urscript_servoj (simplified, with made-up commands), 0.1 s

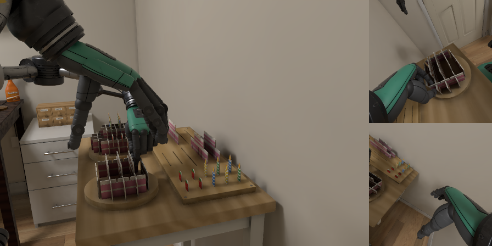R joints 67 64 -19 133 72 -107 49, 432 -244 214, 0 0 -100, 100 0 0, 96, tips 15 -12 123, 21 106 124, 4 106 125, -13 107 122, -28 104 102. L joints 99 49 -92 97 121 -58 -44, 497 76 41, -12 -9 -99, -12 99 -8, 3, tips 15 -33 124, 16 -60 125, 6 -43 69, -10 -41 62, -22 -39 57. Torso joints 181. Base. Camera 399 -671 355, 29 92 -28, 95 -30 -1
right: servoj([1.1675, 1.1132, -0.3364, 2.3228, 1.2528, -1.8705, 0.8520])
right: rq_move(0)
right: set_thumb([0.015, -0.012, 0.123])
right: set_index([0.021, 0.106, 0.124])
right: set_middle([0.004, 0.106, 0.125])
right: set_ring([-0.013, 0.107, 0.122])
right: set_little([-0.028, 0.104, 0.102])
left: servoj([1.7271, 0.8584, -1.5994, 1.6968, 2.1065, -1.0115, -0.7595])
left: rq_move(246)
left: set_thumb([0.015, -0.033, 0.124])
left: set_index([0.016, -0.060, 0.125])
left: set_middle([0.006, -0.043, 0.069])
left: set_ring([-0.010, -0.041, 0.062])
left: set_little([-0.022, -0.039, 0.057])
set_torso([0.181])
set_base([0.000, 0.000, 0.0000])

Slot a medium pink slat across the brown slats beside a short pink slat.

right: servoj([1.1666, 1.1142, -0.3353, 2.3235, 1.2536, -1.8701, 0.8521])
left: servoj([1.7517, 0.8614, -1.5846, 1.7032, 2.1089, -1.0366, -0.7315])
left: rq_move(245)
left: set_thumb([0.015, -0.034, 0.124])
left: set_middle([0.006, -0.043, 0.071])
left: set_ring([-0.010, -0.041, 0.063])
left: set_little([-0.021, -0.039, 0.058])
set_base([0.000, 0.000, 0.0004])
